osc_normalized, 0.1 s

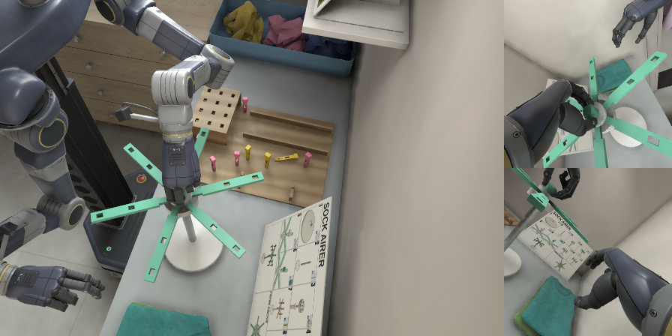R 255 -476 1048, 59 -2 -81, 79 21 57, 70, tips 15 4 125, 24 89 126, 6 89 125, -10 40 66, -21 39 60. L 386 -226 1127, 0 0 -100, -33 95 0, 23, tips 15 -26 124, 23 -65 125, 6 -65 125, -10 -43 56, -22 -42 51. Base. Camera 623 -575 1893, -10 50 -86, 97 25 3

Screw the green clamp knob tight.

[0.000, 0.000, 0.000, 0.000, 0.000, 0.000, -0.47, 0.000, 0.000, 0.000, 0.000, 0.000, 0.000, 0.000, 0.000, 0.000, 0.000, 0.000, 0.000, 0.000, 0.000, 0.000, 0.005, -0.001, -0.006, 0.001, 0.000, -0.042, 0.83, 0.000, 0.000, 0.000, 0.000, 0.000, 0.000, 0.000, 0.000, 0.000, 0.000, 0.000, 0.000, 0.000, 0.000, 0.000, 0.000, 0.000, 0.000]
